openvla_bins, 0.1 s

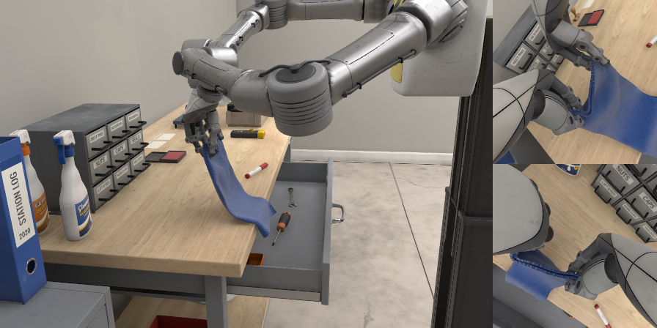R -85 -72 1292, 63 76 18, -77 57 28, 4, tips 16 38 135, 26 58 135, 7 59 135, -11 43 70. L -97 -35 1183, 16 97 19, 72 2 -70, 4, tips 17 -40 135, 26 -60 136, 7 -60 135, -11 -44 71. Camera 688, -3 -95 -32

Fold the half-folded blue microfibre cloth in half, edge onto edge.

122 136 131 128 127 134 0 128 128 128 128 128 128 128 128 128 128 128 128 121 136 132 131 126 130 4 128 128 128 128 128 128 128 128 128 128 128 128
